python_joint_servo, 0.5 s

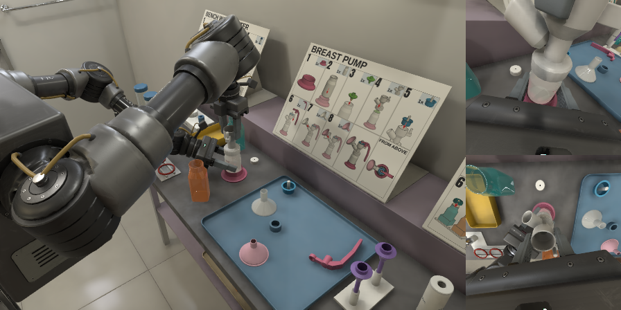R joints 106 -5 -116 64 -72 26 -21, 602 -31 165, 0 0 -100, 0 -100 0, 42. L joints 74 22 -120 91 17 -17 -101, 604 -34 50, 52 -77 -37, -83 -55 -1, 51. Torso joints 771. Base. Camera -8 -644 710, 57 57 -59, 68 -73 -6
right.servo_j([1.843, -0.079, -2.029, 1.113, -1.253, 0.451, -0.365])
right.gripper.move(0.042)
left.servo_j([1.286, 0.377, -2.090, 1.587, 0.299, -0.292, -1.763])
left.gripper.move(0.051)
torso.move(0.771)
base.move(0.000, 0.000, 0.000)

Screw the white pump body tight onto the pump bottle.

right.servo_j([1.839, -0.074, -2.021, 1.119, -1.256, 0.442, 0.022])
right.gripper.move(0.030)
left.servo_j([1.286, 0.375, -2.089, 1.582, 0.295, -0.291, -1.756])
left.gripper.move(0.045)
torso.move(0.772)
